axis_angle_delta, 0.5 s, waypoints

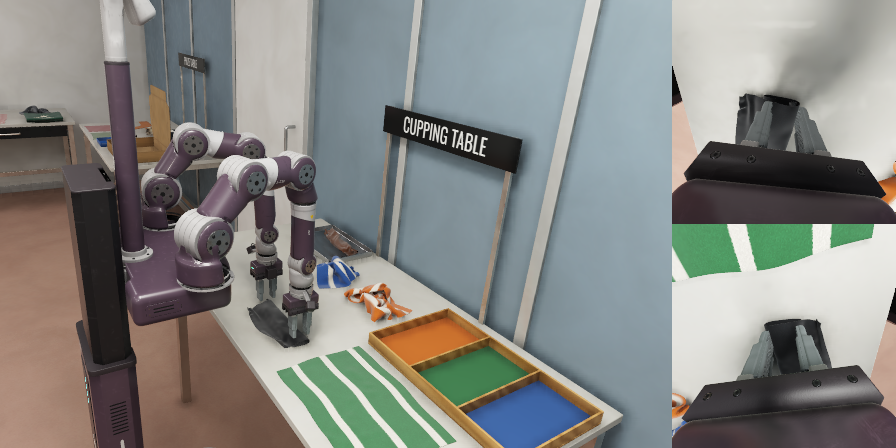R 361 -105 46, 0 0 -100, -100 0 0, 34. L 362 133 46, 0 0 -100, 100 0 0, 34. Base. Camera -264 -1235 885, 51 78 -36, 85 -52 6

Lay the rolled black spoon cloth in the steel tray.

right position: 0.0 0.0 -2.6
left position: -0.2 -0.1 -2.6
base: 0.0 0.0 0.0
